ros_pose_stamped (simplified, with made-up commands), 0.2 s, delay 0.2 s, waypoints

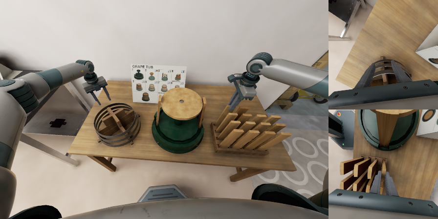R 539 -414 254, 0 0 -100, 99 -15 0, 14. L 742 365 144, -4 -3 -100, 55 -84 0, 60. Base. Head -5 52. Camera 132 -7 783, 62 -5 -79, -8 -100 0
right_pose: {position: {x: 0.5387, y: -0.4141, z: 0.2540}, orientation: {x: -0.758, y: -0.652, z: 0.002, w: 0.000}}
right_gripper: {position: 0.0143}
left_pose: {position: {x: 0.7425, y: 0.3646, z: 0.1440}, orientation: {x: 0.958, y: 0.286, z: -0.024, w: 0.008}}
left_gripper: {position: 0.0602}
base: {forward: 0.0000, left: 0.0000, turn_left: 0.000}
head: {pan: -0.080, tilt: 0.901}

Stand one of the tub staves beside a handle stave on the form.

right_pose: {position: {x: 0.5594, y: -0.4058, z: 0.3140}, orientation: {x: -0.761, y: -0.648, z: 0.001, w: 0.000}}
right_gripper: {position: 0.0004}
left_pose: {position: {x: 0.7428, y: 0.3658, z: 0.1435}, orientation: {x: 0.958, y: 0.286, z: -0.024, w: 0.008}}
base: {forward: -0.0004, left: -0.0007, turn_left: 0.000}
